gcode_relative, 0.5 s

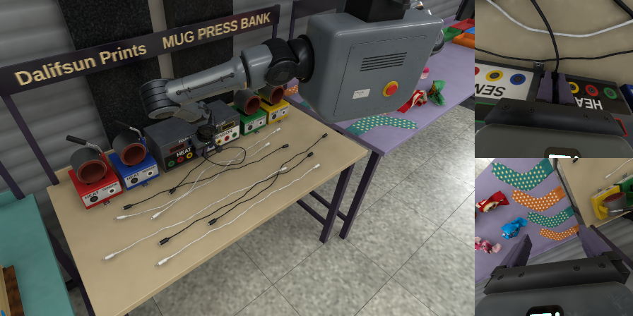R 539 -375 1342, 0 0 -100, 0 100 0, 94. L 338 436 852, 32 12 -94, -34 94 0, 13. Base. Camera -693 587 1730, 71 -22 -66, -30 -95 0

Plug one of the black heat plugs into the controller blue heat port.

T2 G91 G1 X4.3 Y0.5 Z0.0 A0.0 B0.0 C0.0 S0.3
